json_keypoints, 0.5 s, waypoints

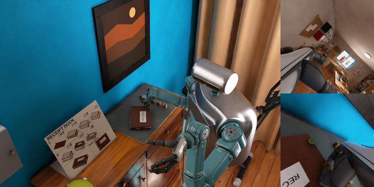R 265 -535 43, 0 0 -100, 13 -99 0, 7, tips 18 32 106, 18 63 108, 6 45 62. L 465 407 611, 99 -11 0, -11 -99 0, 96, tips 15 12 123, 21 -106 124, 4 -106 125. Base. Camera 621 1024 1339, -16 -79 -59, -98 22 -3
{"right": {"points": [264.7, -535.1, 163.1, 263.3, -521.5, 43.1, 266.8, -548.3, 43.0], "thumb": [17.5, 31.9, 105.7], "index": [17.9, 62.7, 108.2], "middle": [6.3, 45.0, 62.4]}, "left": {"points": [345.7, 420.3, 611.4, 458.4, 349.0, 611.5, 471.6, 464.3, 611.4], "thumb": [15.1, 12.0, 123.1], "index": [21.2, -105.6, 124.2], "middle": [4.1, -106.2, 125.3]}, "base": [0.0, 0.0, 0.000]}

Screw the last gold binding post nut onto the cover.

{"right": {"points": [266.2, -535.5, 163.1, 261.2, -522.1, 43.1, 271.5, -548.5, 43.1], "thumb": [17.5, 30.8, 105.8], "index": [17.8, 63.6, 108.2], "middle": [6.3, 44.3, 63.0]}, "left": {"points": [345.6, 421.3, 611.0, 458.2, 350.0, 611.2, 471.4, 465.2, 611.0]}, "base": [0.1, 0.1, 0.001]}
